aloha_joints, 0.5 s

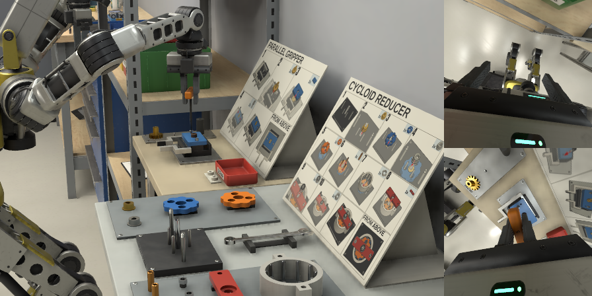R joints 144 47 -129 85 -57 98 149, 444 -308 139, 0 0 -100, 86 -51 0, 17. L joints 127 33 -68 107 138 -115 92, 255 114 224, 0 0 -100, 0 -100 0, 110. Torso joints 239. Base. Camera -194 -2085 584, 36 89 -29, 92 -38 -1
[2.225, 0.574, -1.185, 1.873, 2.401, -2.010, 1.611, 1.00, 2.511, 0.821, -2.245, 1.491, -0.991, 1.708, 2.598, 0.16, 0.239, 0.000, 0.000, 0.000]

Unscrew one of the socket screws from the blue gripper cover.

[2.225, 0.574, -1.185, 1.873, 2.401, -2.011, 1.611, 1.00, 2.501, 0.829, -2.228, 1.497, -1.003, 1.712, 2.510, 0.00, 0.238, 0.000, 0.000, 0.000]
